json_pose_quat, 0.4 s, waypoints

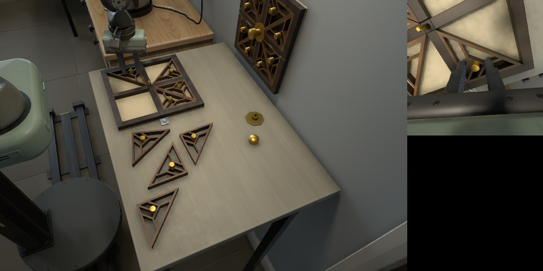R 390 98 852, 0 0 -100, -95 31 0, 30. Camera 309 -608 1403, 27 56 -79, 92 -39 4
{"arm": {"position": [0.390, 0.098, 0.852], "rotation": [0.002, 0.588, -0.809, 0.000], "gripper": 0.030}}

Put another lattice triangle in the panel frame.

{"arm": {"position": [0.388, 0.090, 0.873], "rotation": [0.003, 0.588, -0.809, -0.001]}}
